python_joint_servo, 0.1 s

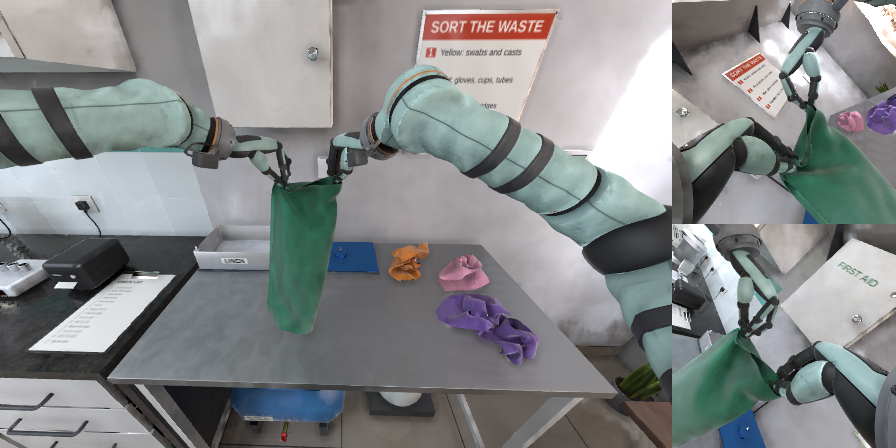R joints 97 45 -49 97 89 -82 66, 527 12 460, 33 22 -92, 75 52 40, 0, tips 14 41 102, 19 48 106, 4 41 103. L joints 124 74 -100 98 134 -37 7, 531 120 452, 27 -29 -92, -64 66 -40, 0, tips 11 -36 105, 19 -42 105, 3 -47 104. Torso joints 333. Base. Head 2 27. Camera 109 3 599, 87 2 -50, 3 -100 0
right.servo_j([1.693, 0.786, -0.859, 1.691, 1.554, -1.422, 1.143])
right.gripper.move(0.000)
right.move_thumb(0.014, 0.041, 0.102)
right.move_index(0.019, 0.048, 0.106)
right.move_middle(0.004, 0.041, 0.103)
left.servo_j([2.165, 1.291, -1.740, 1.714, 2.334, -0.640, 0.125])
left.gripper.move(0.000)
left.move_thumb(0.011, -0.036, 0.105)
left.move_index(0.019, -0.042, 0.105)
left.move_middle(0.003, -0.047, 0.104)
torso.move(0.333)
base.move(0.000, 0.000, 0.000)
head.move(0.026, 0.473)

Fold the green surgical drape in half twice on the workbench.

right.servo_j([1.677, 0.754, -0.849, 1.602, 1.513, -1.371, 1.065])
right.move_thumb(0.015, 0.050, 0.098)
right.move_index(0.016, 0.035, 0.101)
right.move_middle(0.004, 0.042, 0.103)
left.servo_j([2.124, 1.227, -1.725, 1.607, 2.379, -0.647, 0.054])
left.move_thumb(0.014, -0.056, 0.097)
left.move_index(0.016, -0.027, 0.098)
left.move_middle(0.004, -0.043, 0.103)
torso.move(0.335)
